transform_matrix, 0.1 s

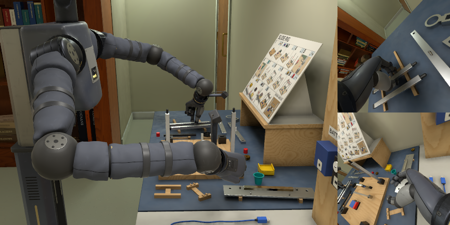R 520 -273 943, -16 87 -47, 97 4 -24, 36, tips 15 22 124, 24 72 125, 6 73 125, -10 40 66, -21 39 60. L 500 340 843, -17 -2 -99, 12 -99 0, 8, tips 15 -36 124, 24 -58 125, 6 -59 125, -10 -40 63, -21 -39 57. Base. Camera 362 -1112 1362, 1 95 -30, 100 -2 -2
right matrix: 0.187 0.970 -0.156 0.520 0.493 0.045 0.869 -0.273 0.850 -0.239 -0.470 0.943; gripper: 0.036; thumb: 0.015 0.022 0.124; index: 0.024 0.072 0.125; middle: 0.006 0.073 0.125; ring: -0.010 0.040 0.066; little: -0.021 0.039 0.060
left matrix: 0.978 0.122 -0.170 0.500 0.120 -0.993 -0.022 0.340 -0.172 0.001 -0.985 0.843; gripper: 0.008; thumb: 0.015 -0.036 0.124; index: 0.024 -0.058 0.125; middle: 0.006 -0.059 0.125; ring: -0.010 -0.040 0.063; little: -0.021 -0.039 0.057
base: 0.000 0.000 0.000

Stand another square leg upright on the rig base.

right matrix: 0.186 0.970 -0.156 0.520 0.493 0.045 0.869 -0.273 0.850 -0.239 -0.470 0.943; middle: 0.006 0.072 0.125; ring: -0.010 0.041 0.065
left matrix: 0.978 0.121 -0.170 0.500 0.119 -0.993 -0.022 0.340 -0.171 0.001 -0.985 0.843; gripper: 0.000; thumb: 0.016 -0.049 0.120; index: 0.023 -0.052 0.123; middle: 0.006 -0.054 0.122; ring: -0.010 -0.040 0.060; little: -0.020 -0.040 0.056
